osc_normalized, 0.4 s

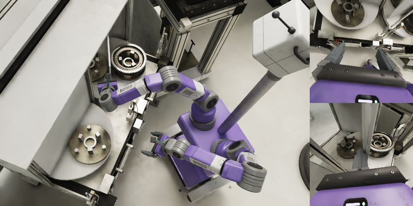R 462 -486 950, -31 -84 -45, -95 28 14, 0. L 417 -76 915, 33 -55 -77, -80 -59 9, 94. Camera 725 246 2221, -30 -35 -89, -88 45 12

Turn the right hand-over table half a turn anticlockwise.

[-0.064, 0.015, -0.005, 0.010, -0.016, 0.007, 0.89, 0.000, 0.000, 0.000, 0.000, 0.000, 0.000, -1.00]
